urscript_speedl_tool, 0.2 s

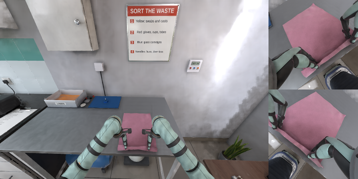R 88 574 297, -19 84 -51, 2 53 85, 0, tips 14 34 106, 15 43 106, 7 43 108. L -52 574 301, 24 83 -51, -2 -52 -85, 0, tips 11 -35 105, 17 -43 106, 3 -42 107. Base. Head 1 27. Camera 599, 0 50 87, 100 0 0

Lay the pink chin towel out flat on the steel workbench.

speedl(in_tool([0.001, 0.011, -0.006, 0.16, -0.06, -0.20]), a=5) # right
rq_move(255) # right
set_thumb([0.000, 0.000, 0.000]) # right
set_index([0.000, 0.000, 0.000]) # right
set_middle([0.000, 0.000, 0.000]) # right
speedl(in_tool([0.000, -0.008, 0.002, -0.17, 0.01, -0.04]), a=5) # left
rq_move(255) # left
set_thumb([0.000, 0.000, 0.000]) # left
set_index([0.000, 0.000, 0.000]) # left
set_middle([0.000, 0.000, 0.000]) # left
set_base([0.000, 0.000, 0.00])
set_head([0.00, 0.00])
